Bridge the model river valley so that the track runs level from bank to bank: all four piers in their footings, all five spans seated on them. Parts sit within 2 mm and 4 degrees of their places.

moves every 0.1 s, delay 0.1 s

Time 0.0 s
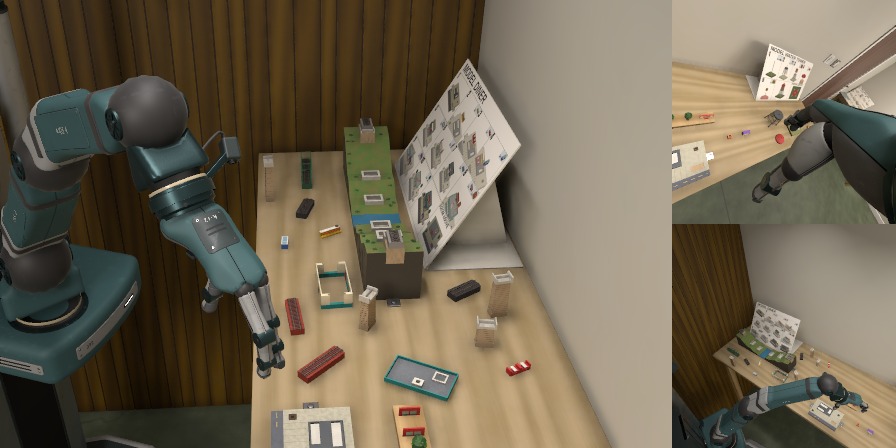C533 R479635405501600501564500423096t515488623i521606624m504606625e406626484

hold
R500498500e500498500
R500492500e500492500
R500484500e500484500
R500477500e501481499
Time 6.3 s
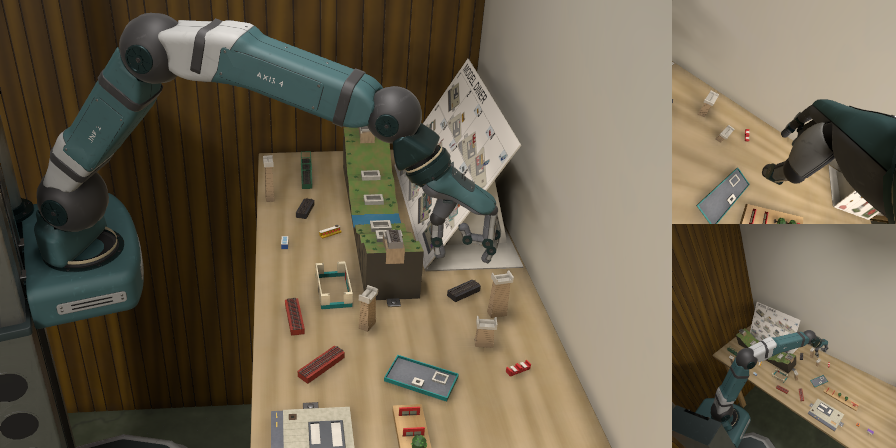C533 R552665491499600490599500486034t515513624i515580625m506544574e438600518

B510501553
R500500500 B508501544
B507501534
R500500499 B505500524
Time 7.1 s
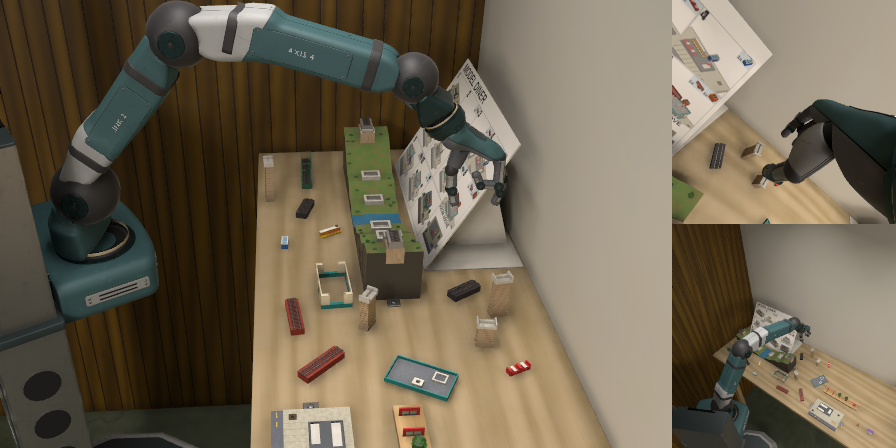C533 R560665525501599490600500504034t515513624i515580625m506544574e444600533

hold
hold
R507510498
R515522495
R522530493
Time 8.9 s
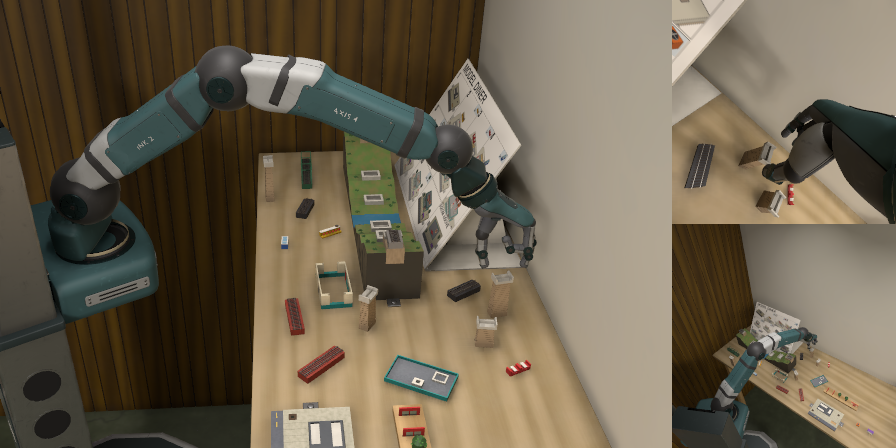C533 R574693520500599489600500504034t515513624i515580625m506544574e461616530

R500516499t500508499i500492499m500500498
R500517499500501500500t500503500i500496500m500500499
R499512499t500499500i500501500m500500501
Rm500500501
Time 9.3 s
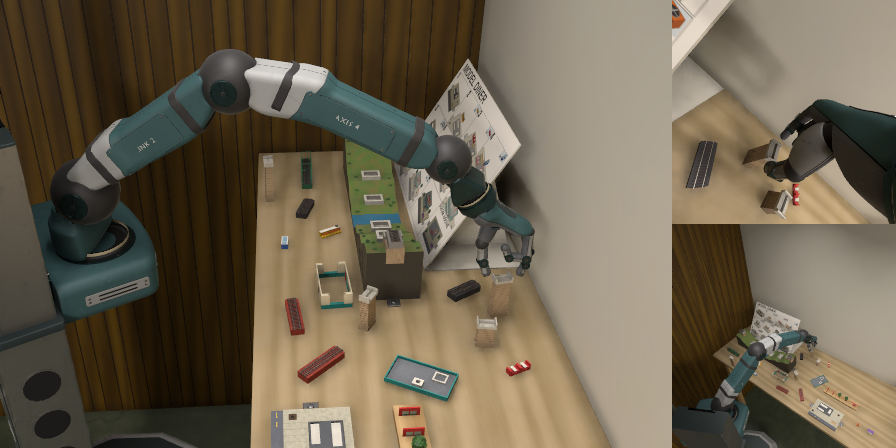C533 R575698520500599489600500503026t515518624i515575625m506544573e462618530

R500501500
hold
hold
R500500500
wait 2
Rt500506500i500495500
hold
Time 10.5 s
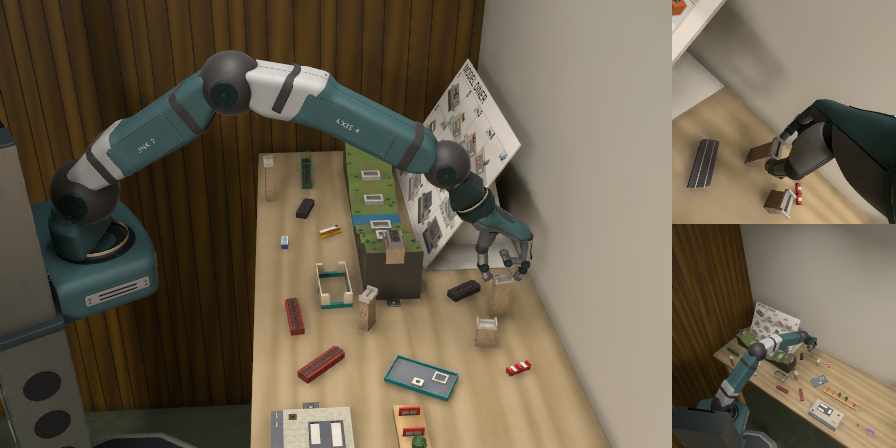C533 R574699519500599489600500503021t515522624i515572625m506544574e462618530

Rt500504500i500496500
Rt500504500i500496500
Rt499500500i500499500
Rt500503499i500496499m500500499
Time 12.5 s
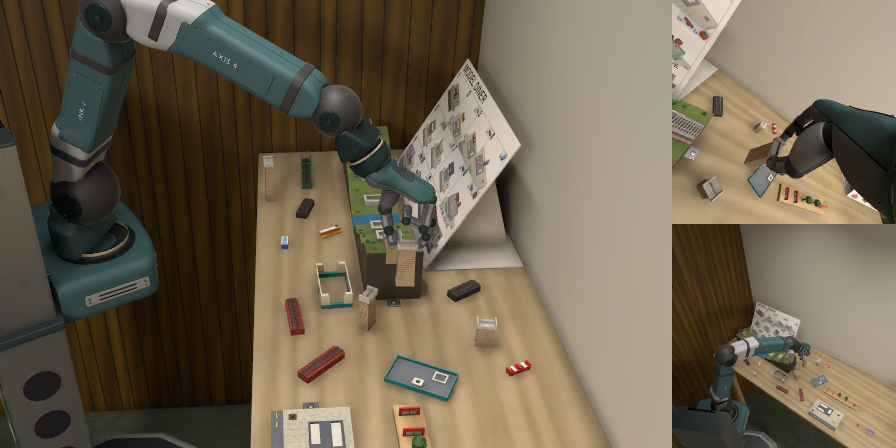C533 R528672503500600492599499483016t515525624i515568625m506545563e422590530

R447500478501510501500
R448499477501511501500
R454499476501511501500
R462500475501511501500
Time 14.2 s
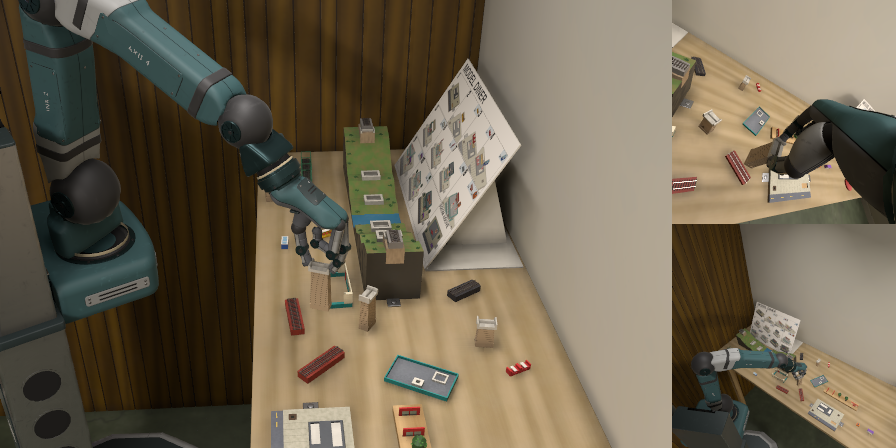C533 R497671487497600496592501460016t515525624i515568625m506545563e398586536

B500500510
B500500527
R500500501 B500500544
B500500556
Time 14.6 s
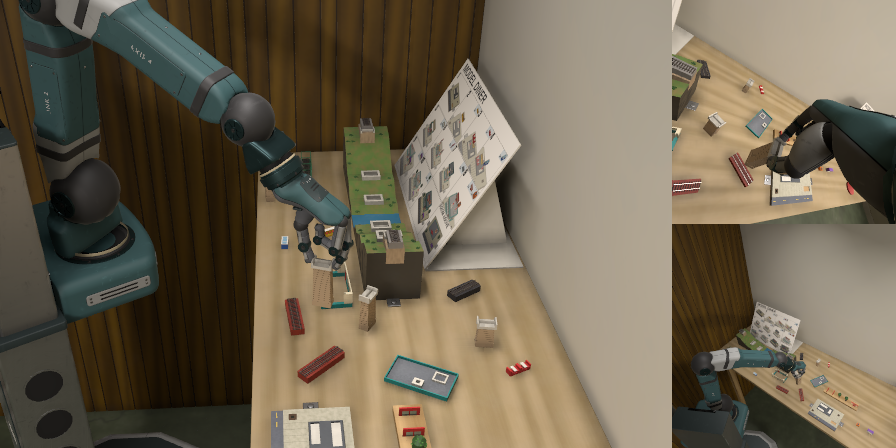C533 R499671491498600496593501463016t515525624i515568625m506545563e398586536

B500500563
R500500500 B500500563
B500500556
B500500543
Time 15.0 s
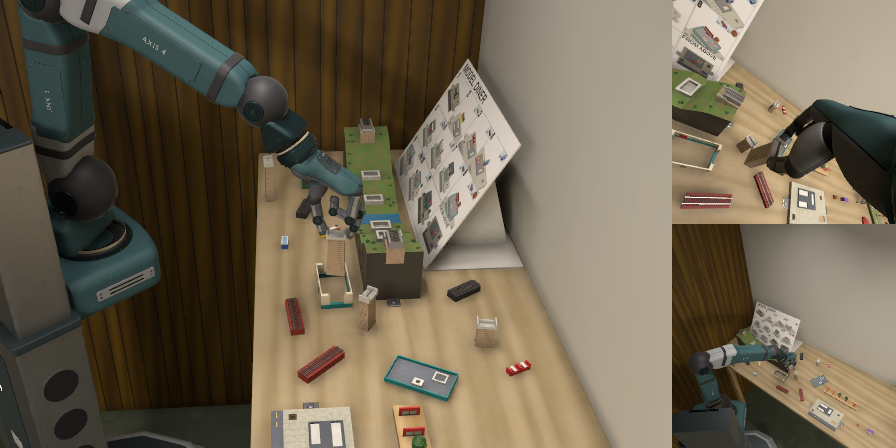C533 R504671513498600495598501480016t515525624i515568625m506545563e396586539

B500500526
B502500511
R500500499 B511500510
B525500520
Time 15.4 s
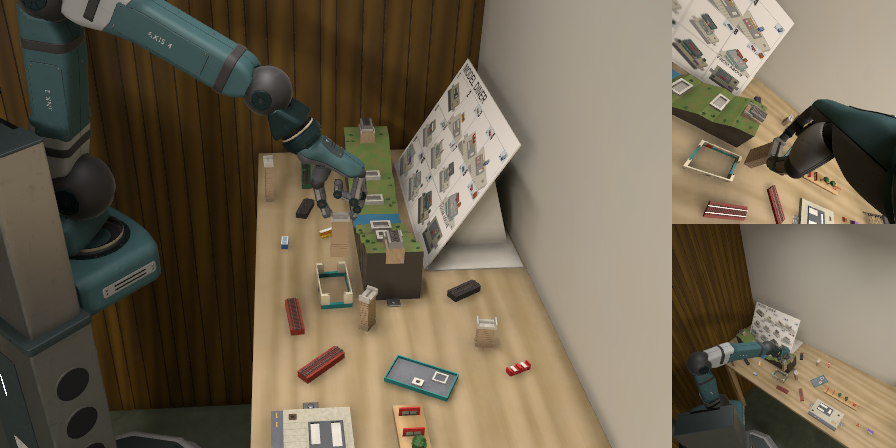C533 R505671524499600495599500489016t515525624i515568625m506545563e396586540

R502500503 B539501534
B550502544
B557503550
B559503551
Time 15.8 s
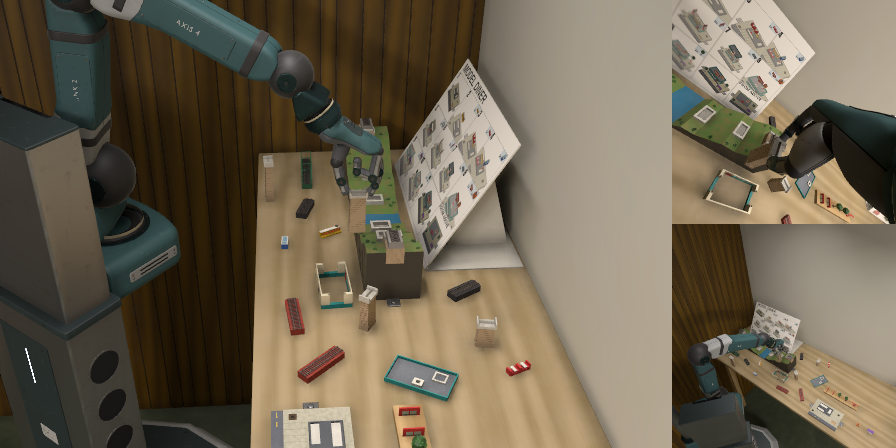C533 R514671547499600495600500498016t515525624i515568625m506545563e404586554

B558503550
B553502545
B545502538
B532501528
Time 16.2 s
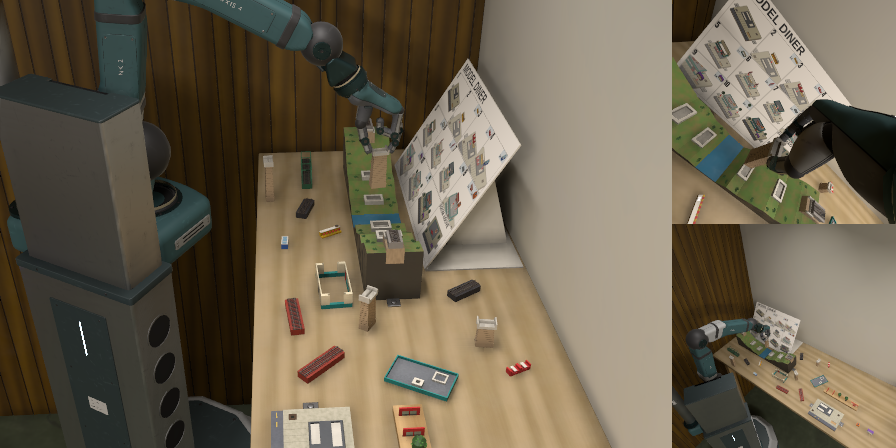C533 R524671587500600495599501513016t515526624i515568625m506545563e414586577

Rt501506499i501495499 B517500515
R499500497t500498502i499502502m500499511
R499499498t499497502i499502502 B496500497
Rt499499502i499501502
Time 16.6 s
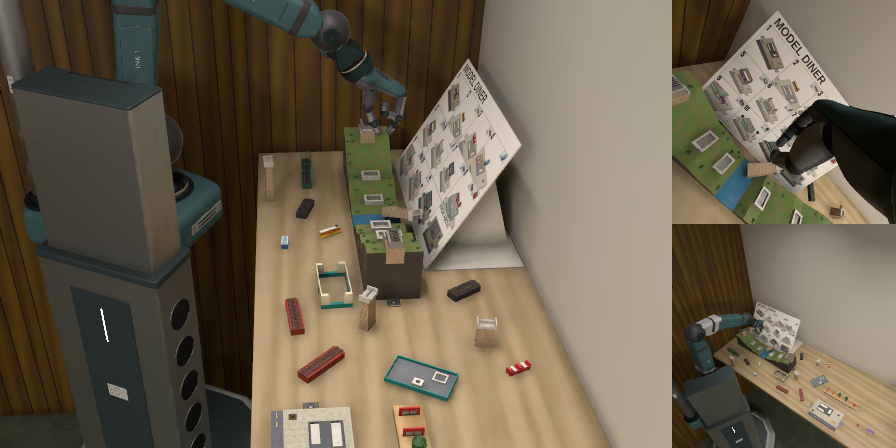C533 R526671602500600495598501519001t516536623i517558624m506544565e417586585

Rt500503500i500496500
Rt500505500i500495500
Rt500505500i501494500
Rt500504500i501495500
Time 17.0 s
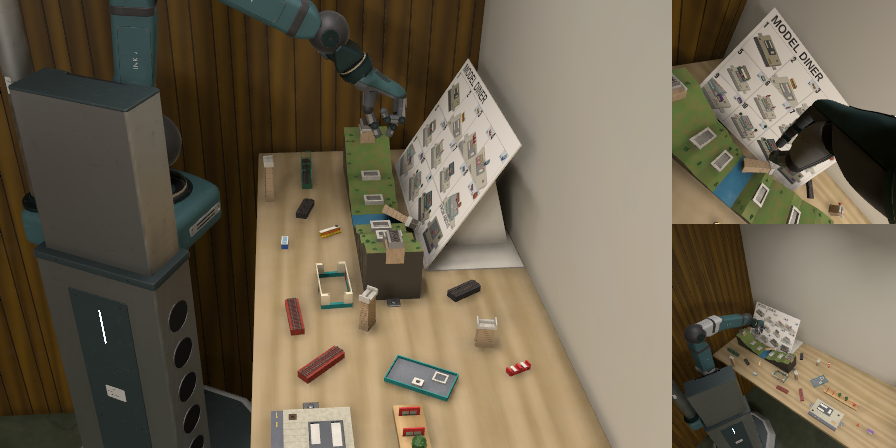C533 R526671600500600495598501518000t515536624i516557625m506544574e417586584

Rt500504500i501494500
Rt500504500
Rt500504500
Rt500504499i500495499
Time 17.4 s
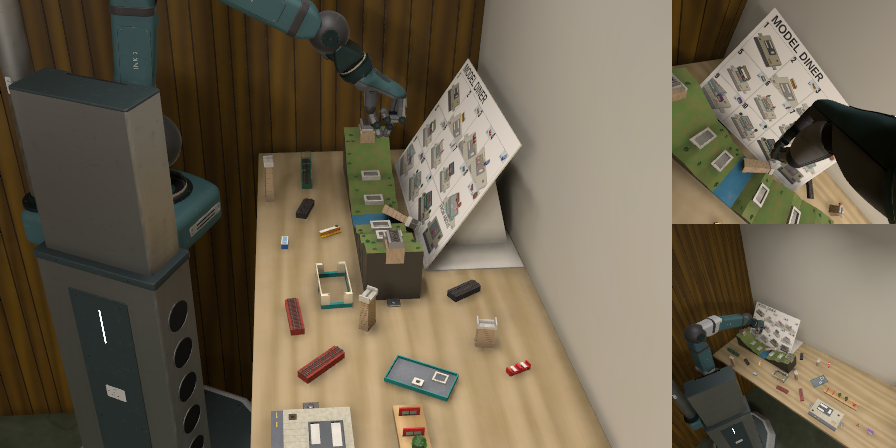C533 R526671600500600495598501518000t515540625i517552626m506544574e417586584

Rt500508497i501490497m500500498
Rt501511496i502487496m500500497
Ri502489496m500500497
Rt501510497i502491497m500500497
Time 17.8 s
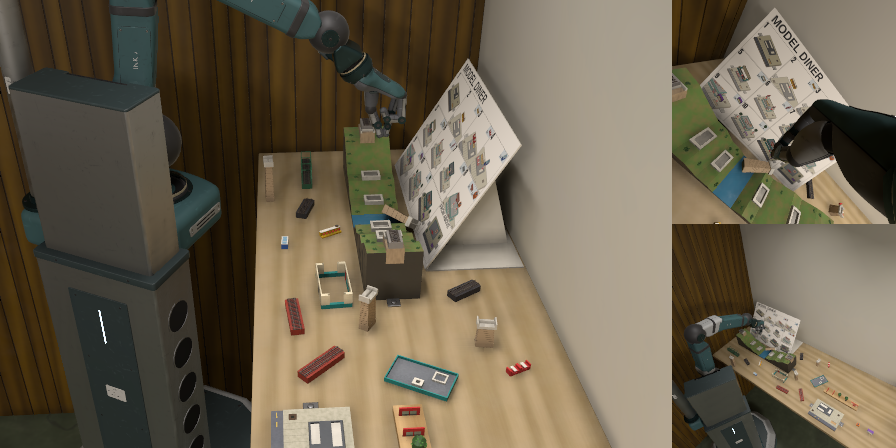C533 R526671600500600495598501518000t515540624i517550625m506544572e417586584

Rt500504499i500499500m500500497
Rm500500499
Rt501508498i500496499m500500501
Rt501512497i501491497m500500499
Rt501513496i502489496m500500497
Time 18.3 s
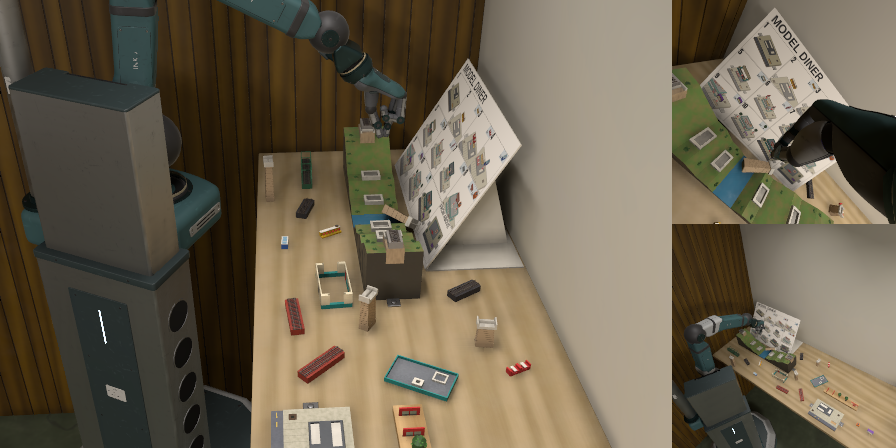C533 R526671600500600495598501518000t515540625i517551626m506544569e417586584

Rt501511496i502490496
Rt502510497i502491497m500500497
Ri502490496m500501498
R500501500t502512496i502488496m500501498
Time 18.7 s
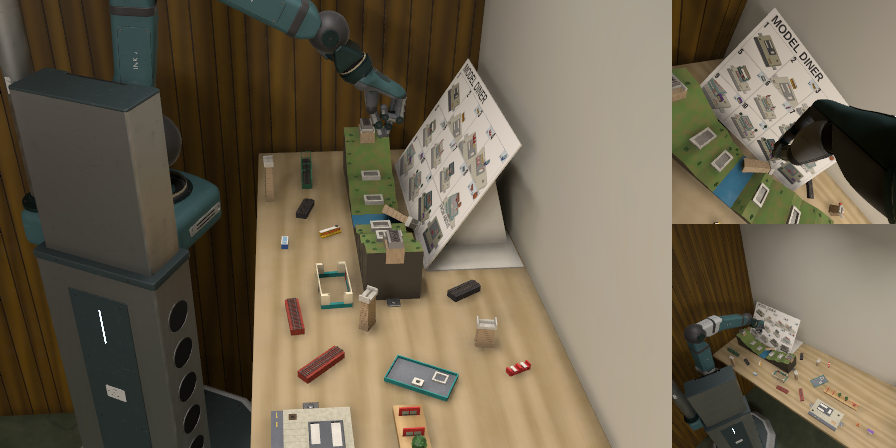C533 R526671600500600495598501518000t515542625i517552626m506544566e417586584

R502506500497496502500t501505498i500495498m500500501
R505512501494491504500t500490500i498510501m500499505
R509516502492488505500t500480500i497521500m500500506
R510518502491486505500t500479500i498523501m500500506
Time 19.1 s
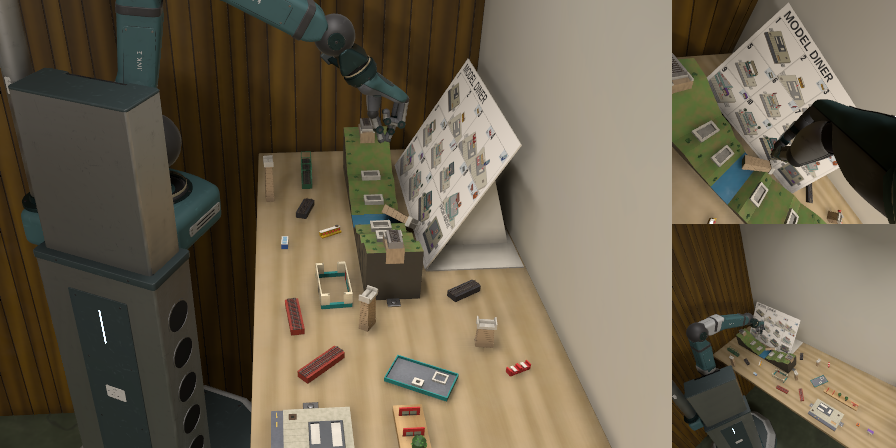C533 R527675600497599489596506526000t515538625i517555626m506544568e420586585

R509519502491485505500i499515499m500500502
R509519502491485506500m500500502
R510519503491484506500m500500502
R510520503492484506500
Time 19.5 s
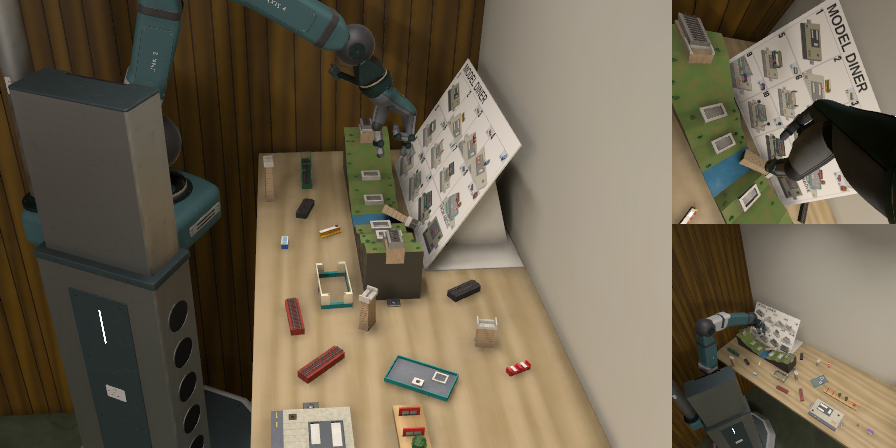C533 R531683600493596474587519546024t515520625i515574625m507544572e431587586

R509521503492484506500m500500502
R508524501492484505500
R506531495494488504500
R503538489496493504500
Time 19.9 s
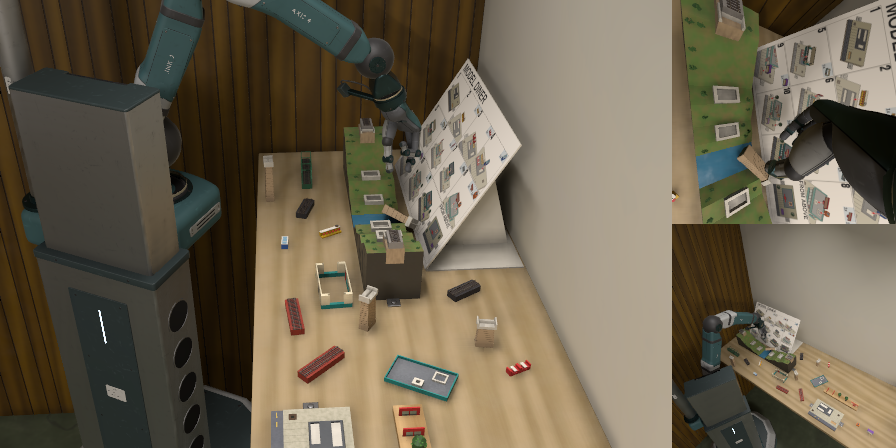C533 R535693600493592461572532562025t515519624i515574625m507544574e443591588

R500534487498497502500
R498525490499500500500
R498513494
R499505497
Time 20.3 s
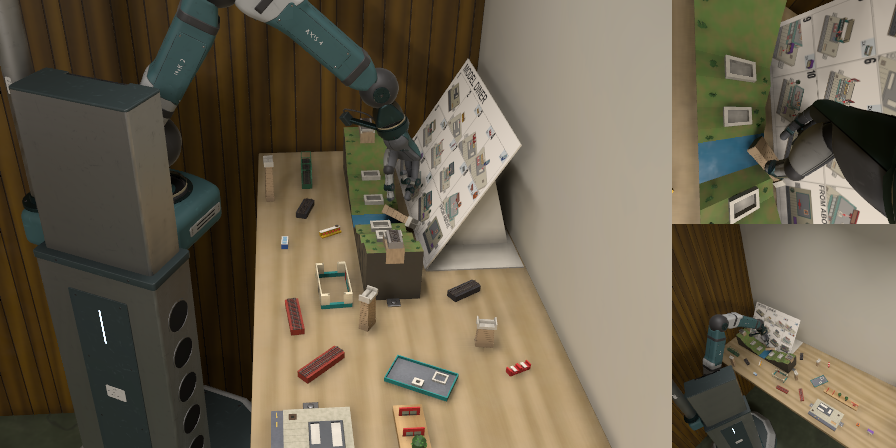C533 R535706595492590458569536563025t515519625i515574625m507544574e451594589

hold
hold
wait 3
R500499501
hold
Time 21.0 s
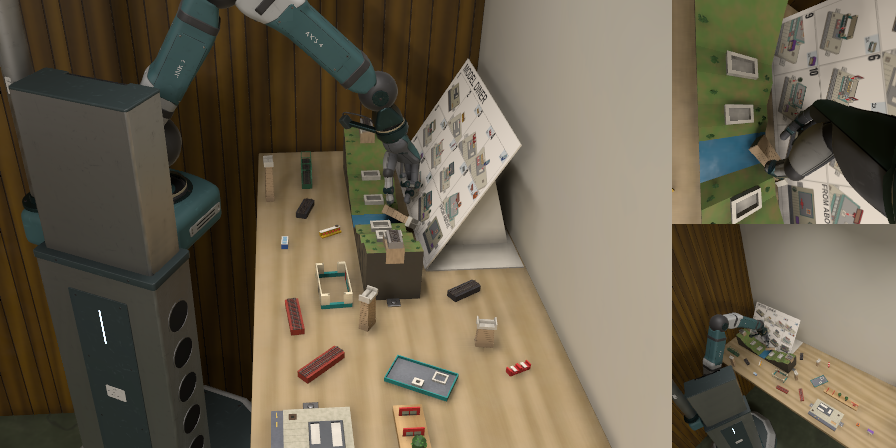C533 R535706595492590458569535563025t515519625i515574625m507544574e452595588

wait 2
R500501500
R499503499
R499505498500501501500
R500505497
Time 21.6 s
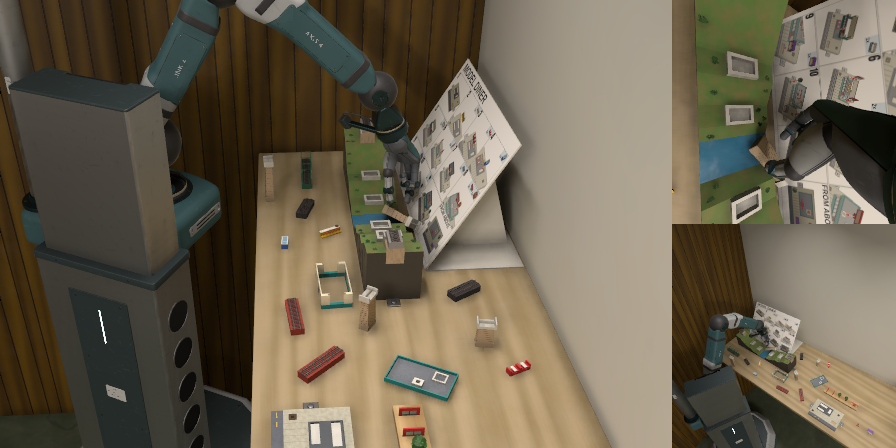C533 R535707595493590458569535563025t515519625i515574625m507544574e452595588

R500505497
R500505498
R500505498500501500500
R500505498
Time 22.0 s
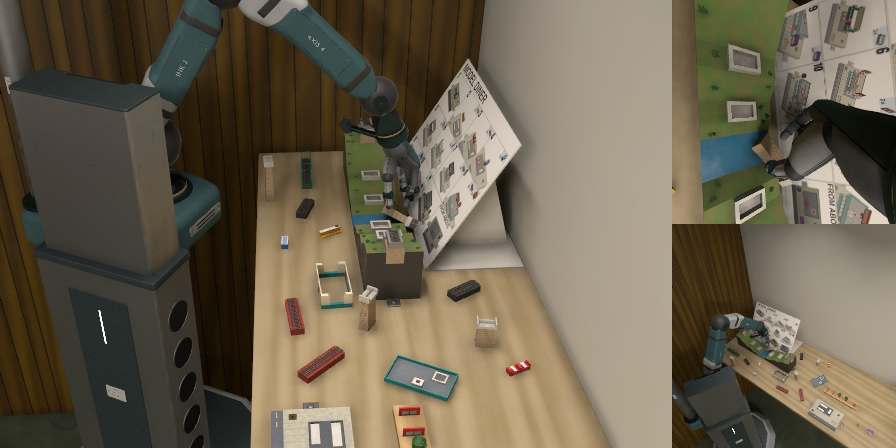C533 R535709594491590458569536562025t515519625i515574625m507544574e453595588

R499505498
R499505498
R499505497500501500500
R500505497
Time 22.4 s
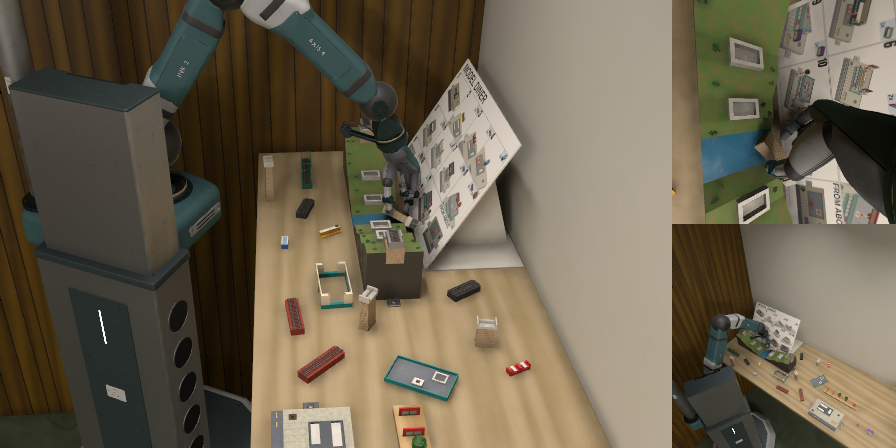C533 R535711593491590458570536562025t515519625i515574625m507544574e454596588

R500504498
R500502499
hold
hold
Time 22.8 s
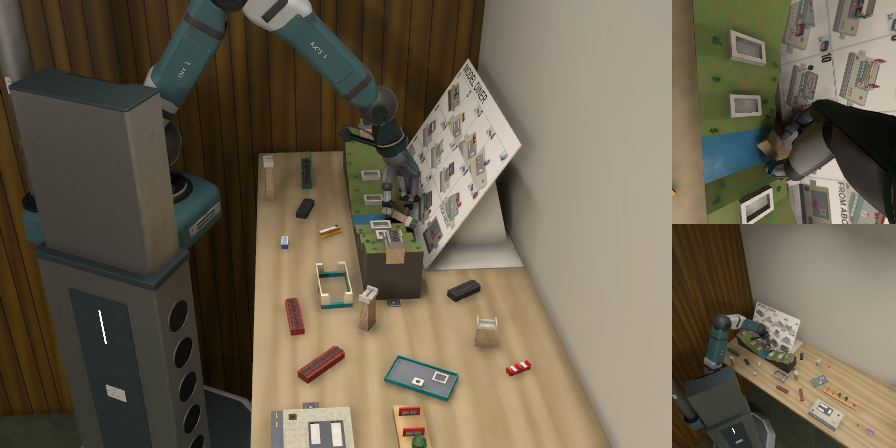C533 R535713592490590458570536561025t515519625i515574625m507544574e455596588

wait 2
R499501499500501500500t500506500i500495500
R499502498
hold
Rt500505500i500495500
Rt500504500i500495500
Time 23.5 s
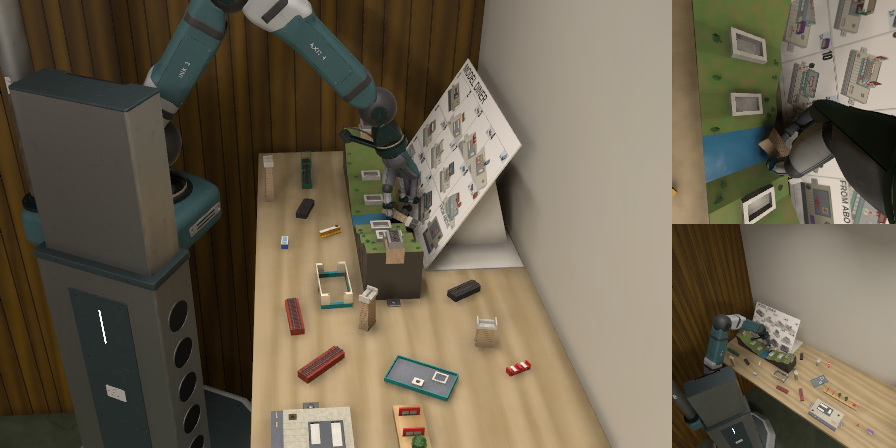C533 R534714592490590458571536561017t515525625i515570625m507544574e456597588

Rt501500500i500495500
R500499500t500503499i500498499
R500497500t501507498i501494498m500500498
R500492500t501512497i501492498m500500497
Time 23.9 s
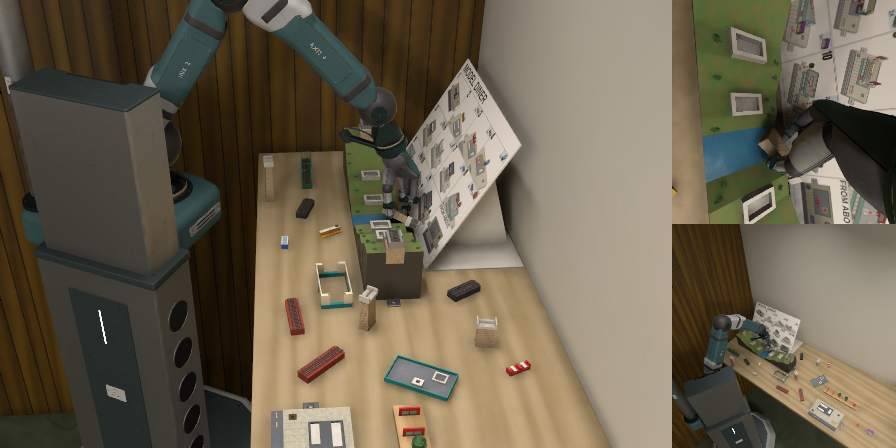C533 R534713592490590458571536561015t515525625i515567626m507544574e455596588

R500485499i501491498
R498474498500501498500i501491498m500500497
R495464496500501496500i501490498m500500497
R492460493500502494500m500500497
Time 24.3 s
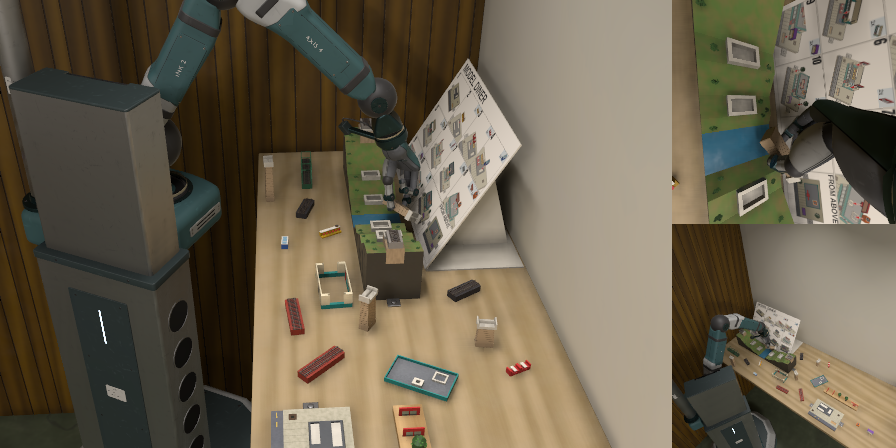C533 R534707591491590458572535560013t515528624i515567625m507544571e451594587

R490461491501502492500m500500497
R492468491500502492500
R494476492500502494500m500500497
R498488495
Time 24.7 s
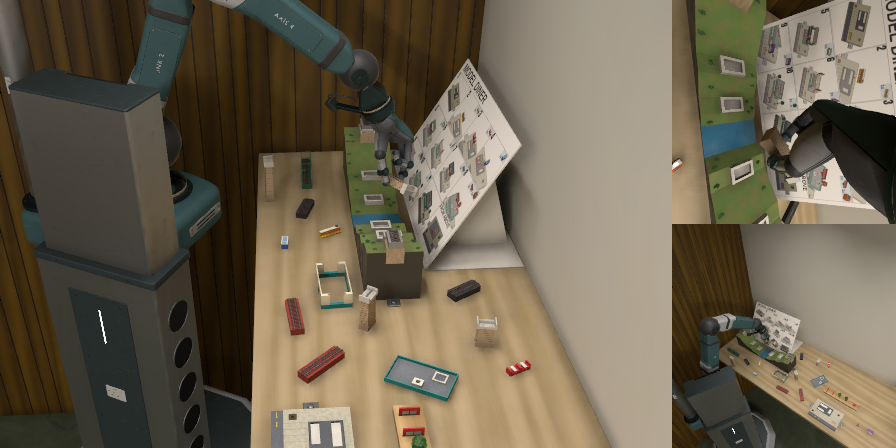C533 R531691588500591459577526559013t515527624i515567625m507544568e436588585

R500496497t500510498m500500497
hold
Rm500501498
hold
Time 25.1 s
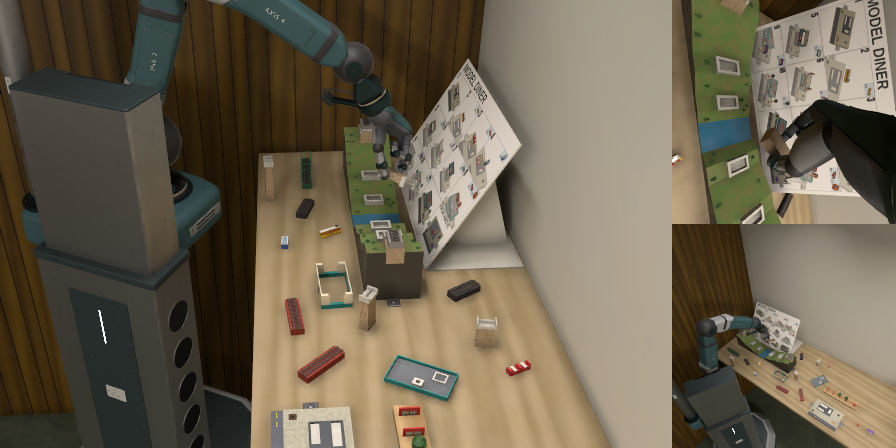C533 R530687587502591459578524558013t515527624i515566625m507544564e432588585

hold
R500496489501505499500
R501492476503511498500
R502490468504515497500
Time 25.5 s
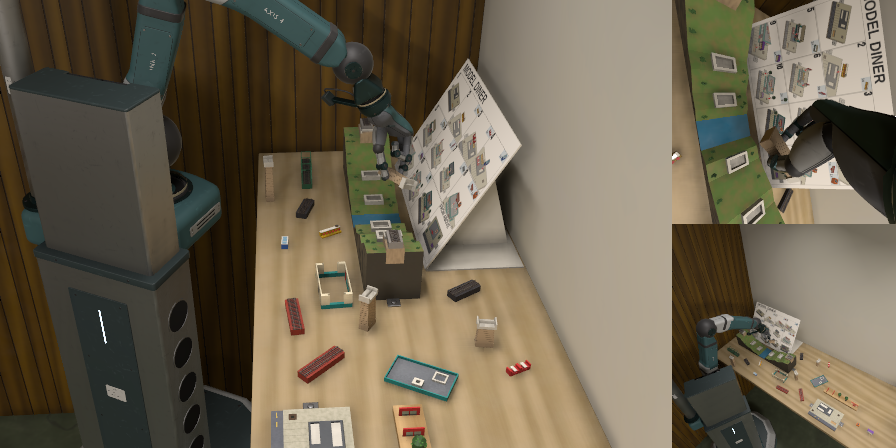C533 R531686584500592461581523554014t515527624i515567625m507545563e432588585

R503489463504517497500
R504490460504518497500
R505492459504518497500
R506493458504518496500
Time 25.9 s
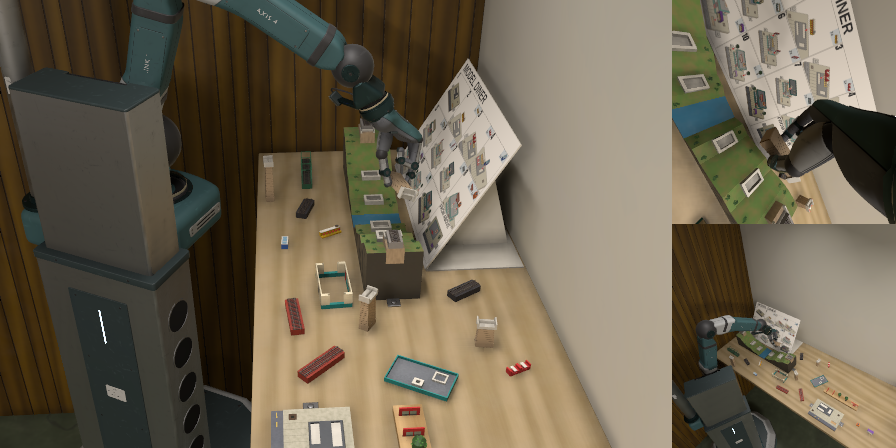C533 R532682569495594468593516533014t515527624i515566625m507545563e431587582

R506493457504517496500
R508494456504517496500
R511496454504517496500
R513498453504517496500
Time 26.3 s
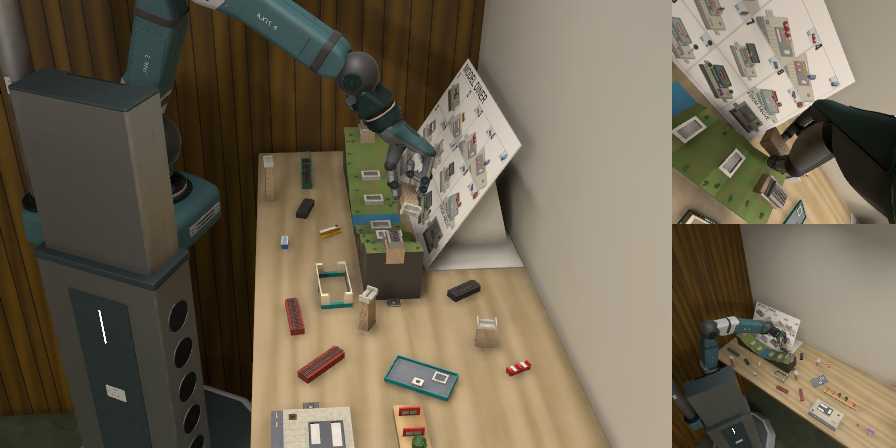C533 R536680552493597476599509508014t515527624i515566625m507545563e433588579

R515501452504517495500
R519504453504516495500
R525508455504514495500
R534514463503510495500
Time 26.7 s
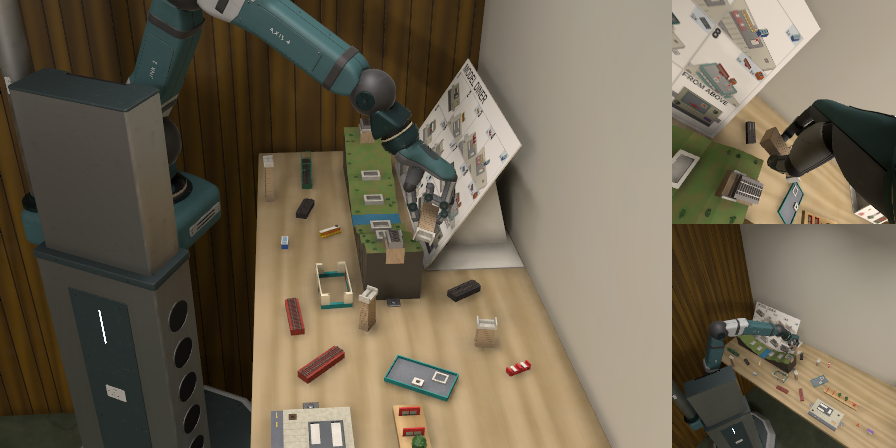C533 R546681530494599485598503481014t515527624i515566625m507545563e445592571

R541519472502506496500
R544525483
R543531492500498499500
R538537497
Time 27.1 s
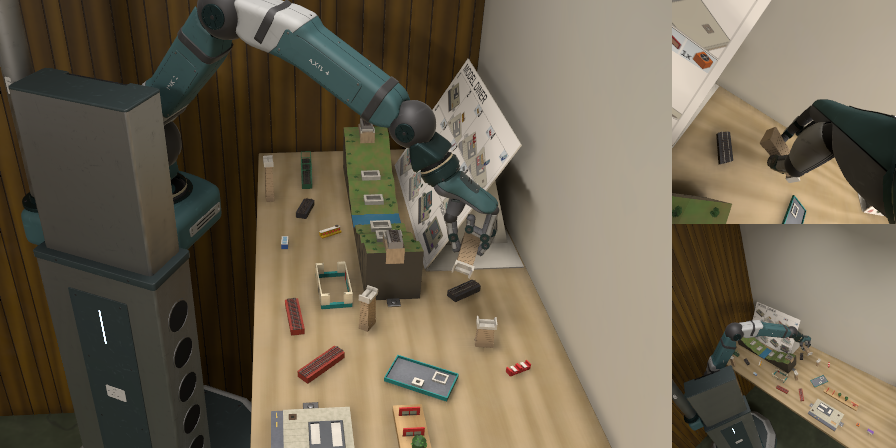C533 R562690523496599488597501476013t515527624i515566625m507545563e458600565

R531542499499498499500
R520543501
R510540501499499499500
R504532501
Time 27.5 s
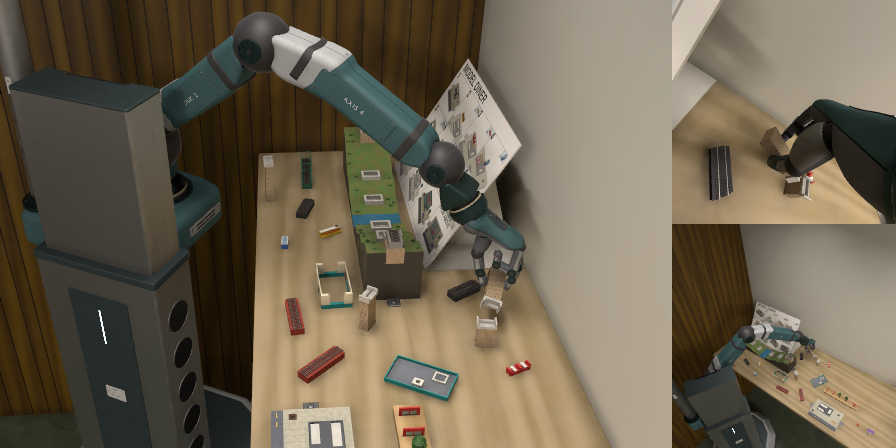C533 R573707522497599488598501478013t515527624i515566625m507545563e472613561

R501523501
R500514501
R499507500
R500502500
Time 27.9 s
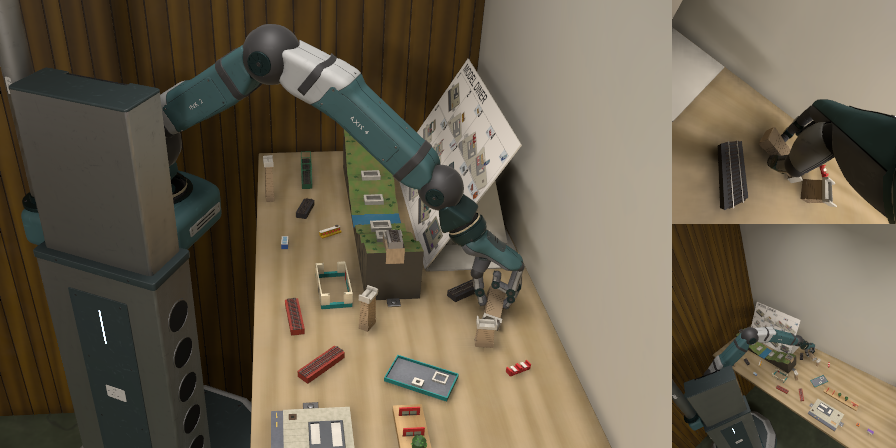C533 R573716522497599487598500479013t515527624i515566625m507545563e476618559

hold
hold
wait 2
R500502500t501505499i501495499
R500503500t501500500i500499500
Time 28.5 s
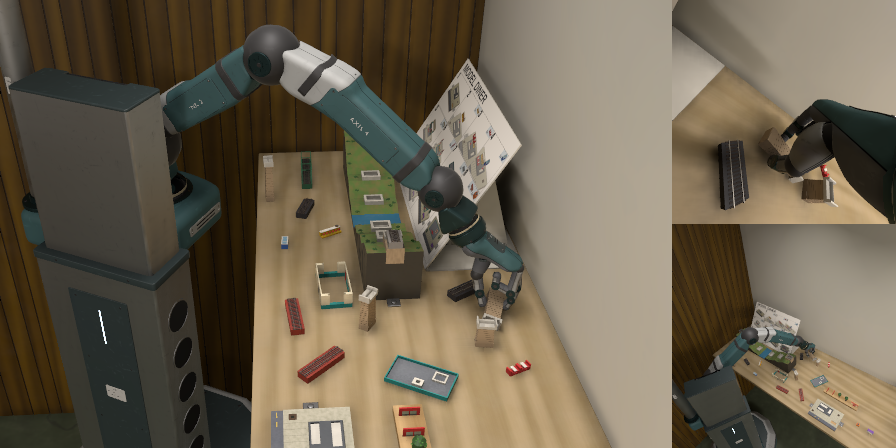C533 R573716522497599487598500479013t515527624i515566625m507545563e476618559

Rt500498500i500502500
Rt500496500i500504500
R500500501t500490500i500511500m500499503
R500500499t500487500i500513500m500499506
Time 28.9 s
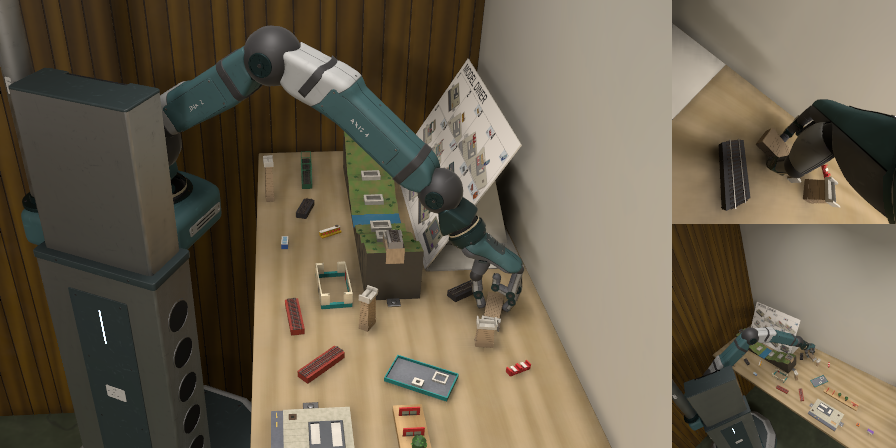C533 R573717522497599487598500479018t515524624i515569625m507545563e476618559

R498500491500501500500t500490500i500509500
R495500482500503500500t500495500m499500506
R494500478500504500500m499500505
R494500478500503500500
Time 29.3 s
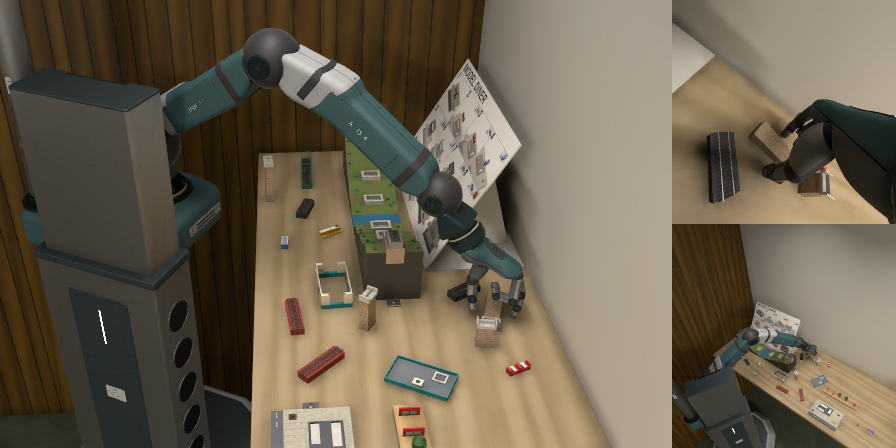C533 R572717517497599487597500476034t515513625i515580625m506544571e476619557

R494501481499502500500m500500502
R495502487500502500500m500500501
R497501493
hold
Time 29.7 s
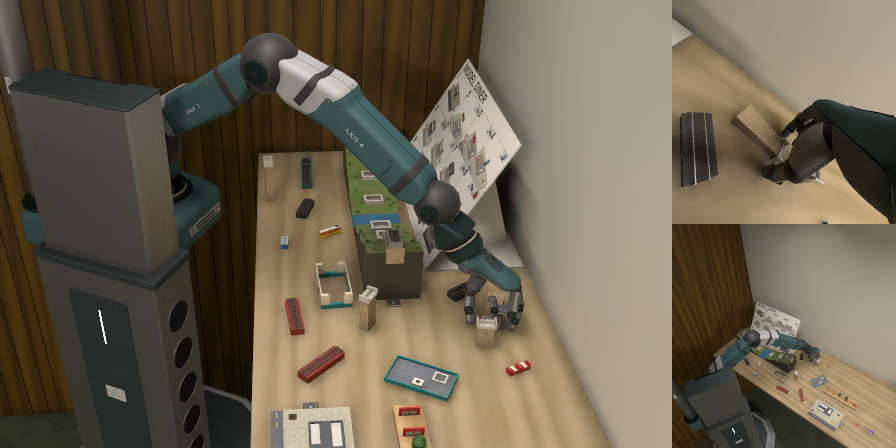C533 R570718510496599487596500473034t515513625i515580625m506544574e475620554

hold
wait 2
Rt500505500i500495500
hold
R500500500t500505500i500495500
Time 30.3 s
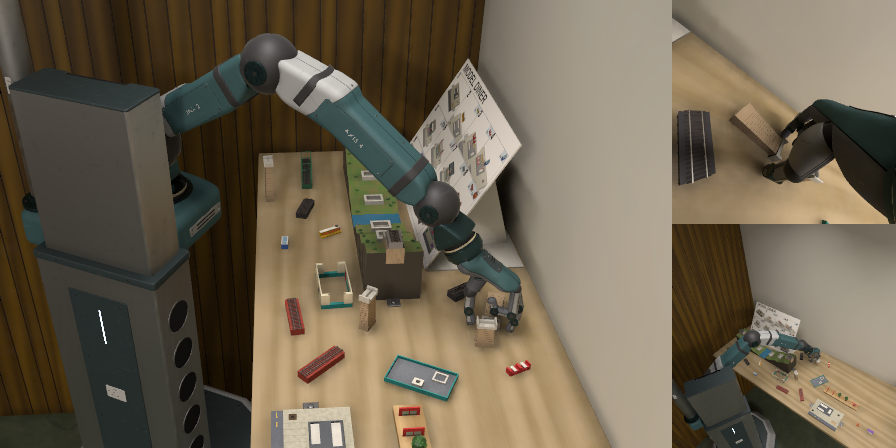C533 R570718510496599487596500472031t515515625i515578626m506544574e475620554

Rt500505500i500495500
Rt500504500i500494500
Rt500504500
Rt500505500i500494500
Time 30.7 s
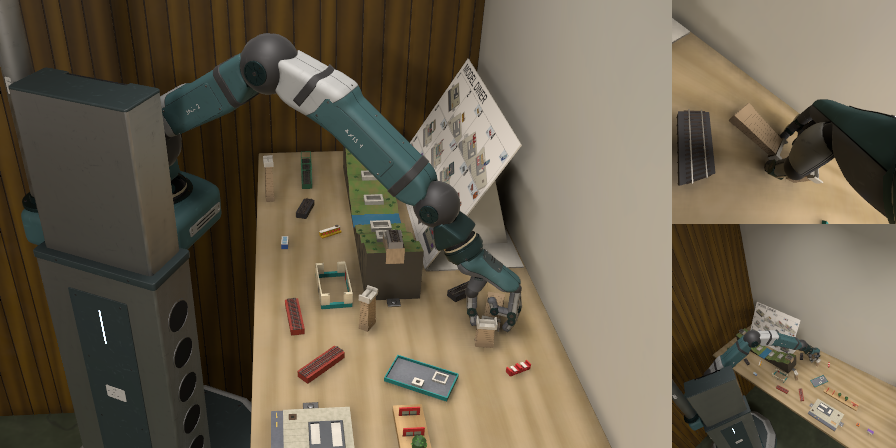C533 R570718510496599487596500472023t515520625i515573626m506544574e475620554

Rt500505500i500494500
Rt500505500i500494500
Rt500505500i500493500
Rt500504499i500495499
Rm500500498
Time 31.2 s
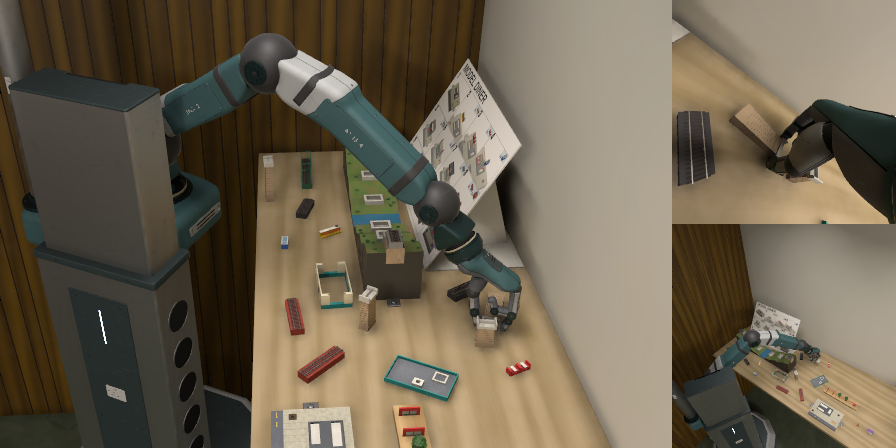C533 R570717510496599487596500472017t515524625i515568626m506544574e475620554

Ri501495498m500500497
hold
R500494500m500500497
R500483500
R500473500
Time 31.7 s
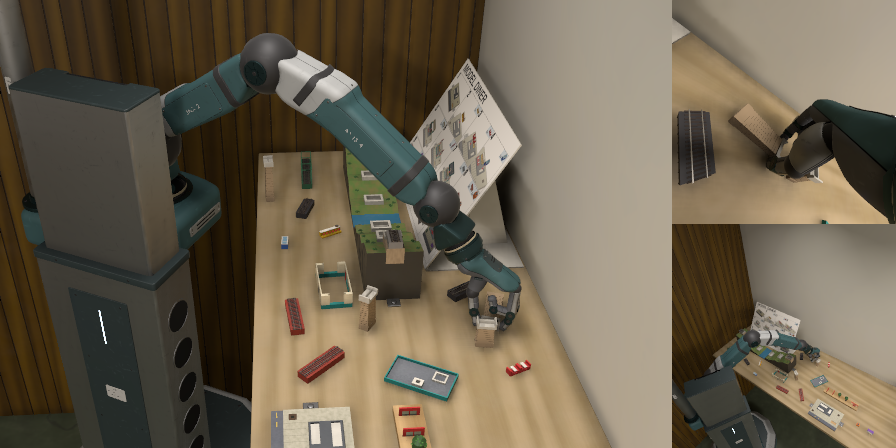C533 R570717510496599487596500472017t515524625i515567625m506544571e475619554

R500468500
R500466500
R500465500
R500468500
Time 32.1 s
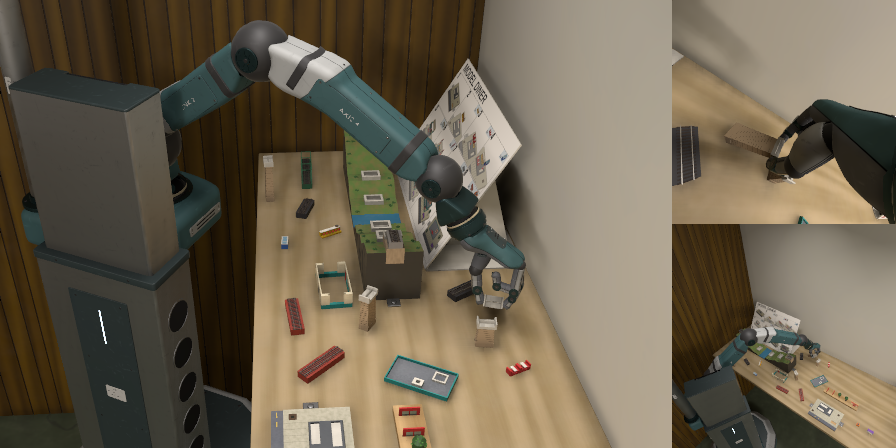C533 R570704510496599487596500472016t515524624i516567625m506544569e471614556

R500473500t501505499m500500499
R500483501
R500492501
R500498500
